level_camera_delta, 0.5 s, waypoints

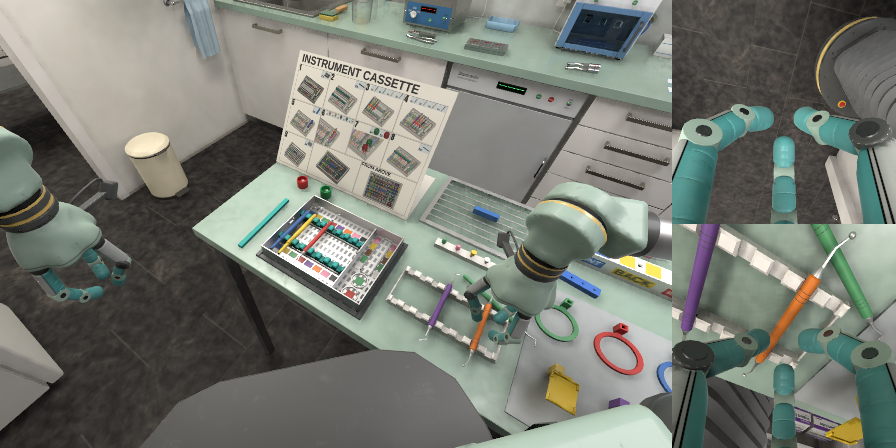R 271 516 225, -8 99 -11, 83 0 -56, 26, tips 0 -21 147, 18 11 147, -18 11 147. L -362 419 250, 0 100 0, 99 0 15, 20, tips 0 18 146, 16 -9 147, -15 -9 147. Base. Head -11 49. Camera 563, 0 75 66, 100 0 0

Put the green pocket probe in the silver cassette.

R499523498500500500498t500501500i499499500m501500500 L500500500500500500501t500501501i499500500m500500500 B500500500
